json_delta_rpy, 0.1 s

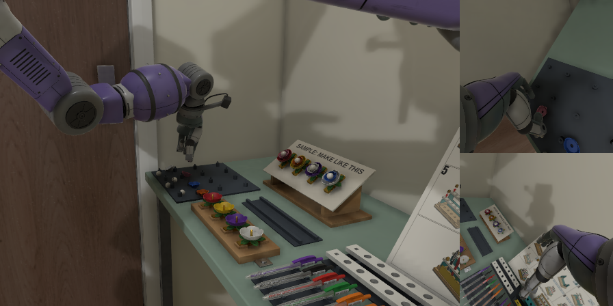R 493 -163 372, 0 0 -100, 95 30 0, 96, tips 15 -12 123, 21 106 124, 4 106 125, -13 107 122. L 516 431 34, -27 -15 -95, -45 -86 26, 22, tips 17 -21 106, 17 -72 108, 6 -44 75, -10 -40 66. Base. Camera 83 -458 339, 51 82 -27, 85 -53 1

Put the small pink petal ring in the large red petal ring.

{"left": {"position": {"x": -1.3, "y": -0.2, "z": -3.8}, "rotation": {"roll": -0.2, "pitch": 0.1, "yaw": 0.0}, "grip": 0.22}}
